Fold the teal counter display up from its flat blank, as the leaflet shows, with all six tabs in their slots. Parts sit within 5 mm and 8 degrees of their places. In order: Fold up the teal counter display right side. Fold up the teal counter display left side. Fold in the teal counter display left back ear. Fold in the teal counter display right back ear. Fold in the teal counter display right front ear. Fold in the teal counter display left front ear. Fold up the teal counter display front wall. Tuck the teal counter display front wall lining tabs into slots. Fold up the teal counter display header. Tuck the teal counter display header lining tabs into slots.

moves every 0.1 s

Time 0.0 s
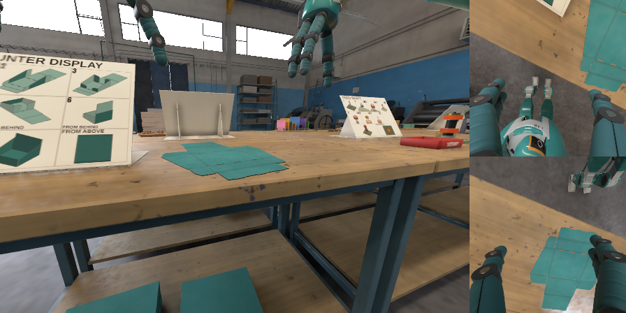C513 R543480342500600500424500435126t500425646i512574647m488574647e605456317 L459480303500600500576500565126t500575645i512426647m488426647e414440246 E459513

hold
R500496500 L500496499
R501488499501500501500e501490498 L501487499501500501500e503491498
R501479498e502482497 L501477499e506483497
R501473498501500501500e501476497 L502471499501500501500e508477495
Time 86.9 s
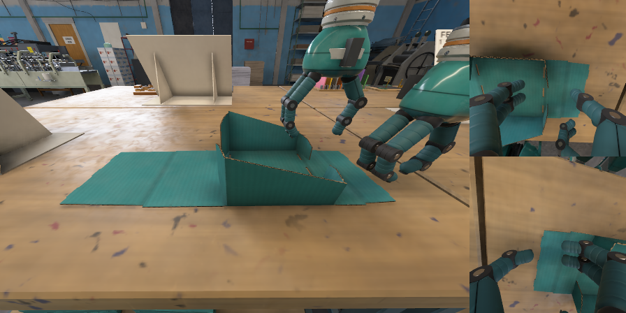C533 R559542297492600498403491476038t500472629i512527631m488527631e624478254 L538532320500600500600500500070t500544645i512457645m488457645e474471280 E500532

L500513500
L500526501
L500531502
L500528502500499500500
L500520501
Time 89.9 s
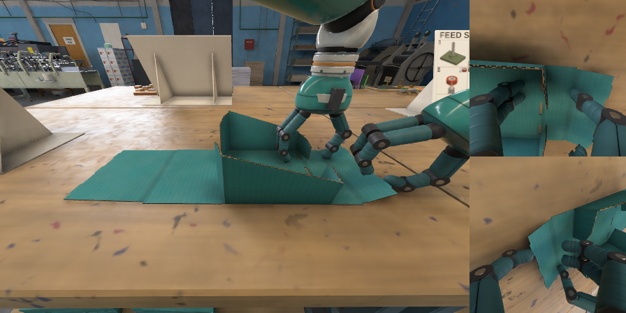C532 R555543299453586521414450511038t500472630i512527631m488527630e635482235 L538546321500600500600500500069t500543644i512456646m488456646e477479279 E500532

R496494502491484509500
R495494502492484508500 Lt500502501i500503500
R494494502494489506500
R492493501498495503500t500502500 Lt500503500i500502500
R493495501t500501501
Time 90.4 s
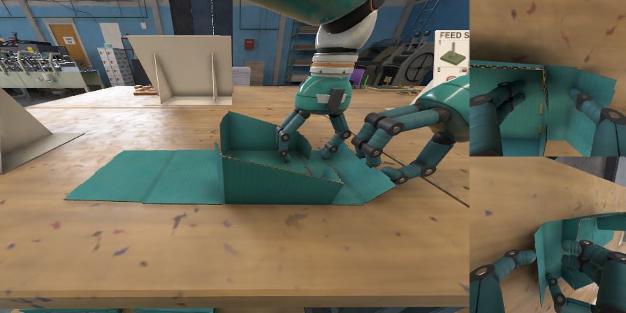C533 R553540299441581500419441500035t500475627i512527631m488527630e632486240 L538546321500600500600500501068t500542644i512457645m488457645e477479279 E500532

Rt500500501 Lt500504500
Rt500499502 Li500502500
Rt500498502
R502503501500500498500t500498502 Lt500504500
R507508501500500495500t500498501 Lt500505501
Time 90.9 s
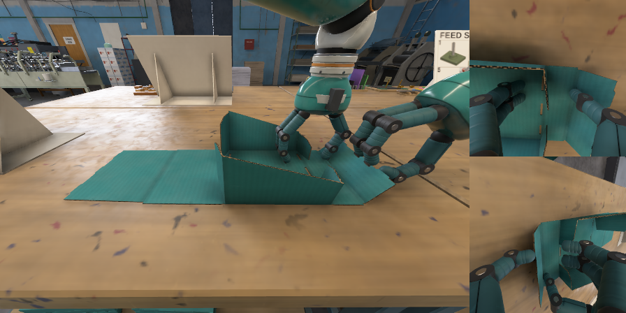C533 R552540299442581500419442499036t500474629i512527631m488527630e632486240 L538546321500600500600500501068t500543644i512457645m488457645e477479279 E500532

R508511501500500490500t500498501
R506512501500500485500
R504514501500499478500
R504516501500500472500 Li500501501
R503512502500500478500 L501493500
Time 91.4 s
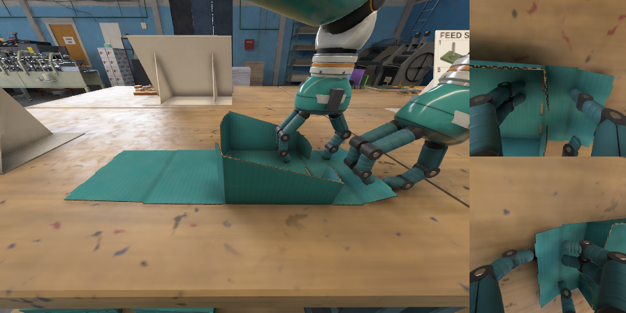C533 R556548299473596500404473499038t500472630i512527631m488527630e627485249 L538546321500600500600500501069t500544644i512458645m488457645e477479279 E500532

L501470499t500505500
R501500500500500498500 L492454497t500501500i500499500m500499500
L479457491t500498500
L465468488t500497500
L457475487
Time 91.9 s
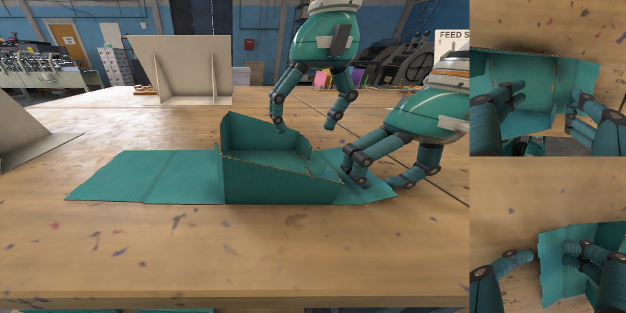C533 R557548299481598500402481499038t500472630i512527631m488527630e625485251 L529527317500600501600500501072t500546645i512457646m488457646e462468285 E500532

L452483488
L449491490t500499500
L446497493e445503501
L446501494
L459516496
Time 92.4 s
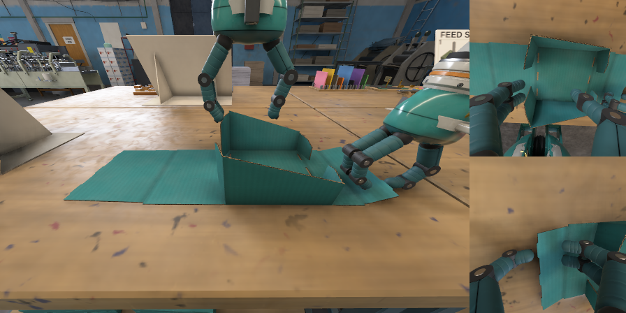C533 R557549299481598500402481499038t500472630i512527631m488527630e625485251 L504521313501600501600499501070t500545645i512457646m488457646e431466287 E500532

L478536498
L492550499
L499554500
L500542500
L500523500
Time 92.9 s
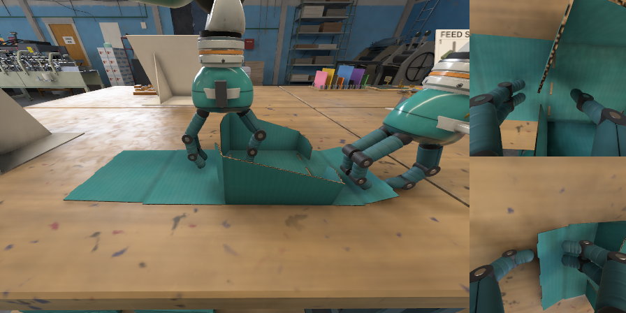C533 R557549299481598500402481499038t500472630i512527631m488527630e625485251 L495543312500600499600500501070t500545645i512457646m488457646e426478286 E500532

L500512501
L500511500
L500510500
hold
Lm500501500
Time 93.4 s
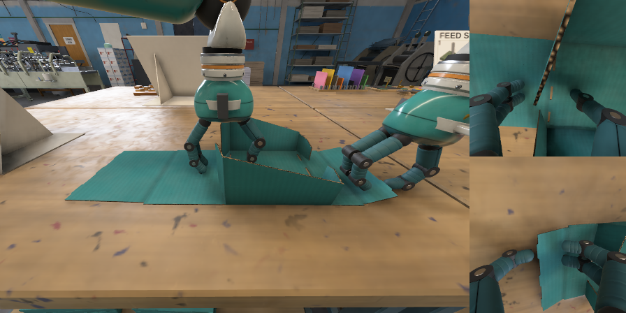C533 R557549299481598500402481499038t500472630i512527631m488527630e625486251 L496546312500600500600500501071t500544644i512456645m488456645e427479286 E500532

hold
Lm500502501
Li500502501
hold
R500499502
Lm500503501
R500500502
Li500502501
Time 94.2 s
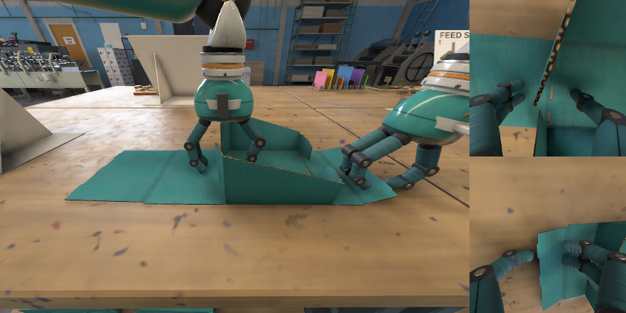C533 R557549299481598499402481499038t500472630i512527631m488527630e625485252 L496546312500600500600500501071t500544644i512456645m488456645e427479286 E500532

hold
R500499501500501501500 Lm500503501
R499497500500502504500 Li500503501
R497496499500502506500
R495498500500501504500
R494498501500500504500 Lm500504501
